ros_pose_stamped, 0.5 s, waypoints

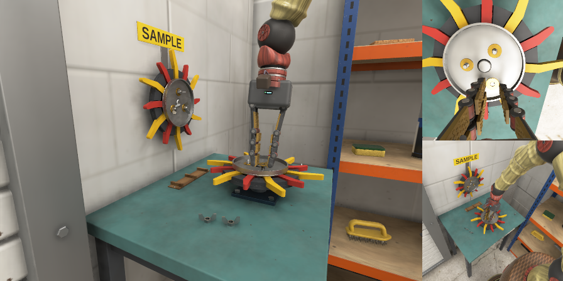R 522 -153 108, 3 14 -99, -100 -1 -4, 23. Base. Camera 430 372 260, 39 -90 -21, -92 -39 0
pose: {position: {x: 0.5216, y: -0.1528, z: 0.1077}, orientation: {x: -0.709, y: 0.701, z: 0.036, w: 0.060}}
gripper: {position: 0.0229}
base: {forward: 0.0000, left: 0.0000, turn_left: 0.000}

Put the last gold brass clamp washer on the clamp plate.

pose: {position: {x: 0.5215, y: -0.1528, z: 0.1029}, orientation: {x: -0.709, y: 0.701, z: 0.035, w: 0.061}}
gripper: {position: 0.0201}
base: {forward: 0.0002, left: 0.0000, turn_left: 0.000}
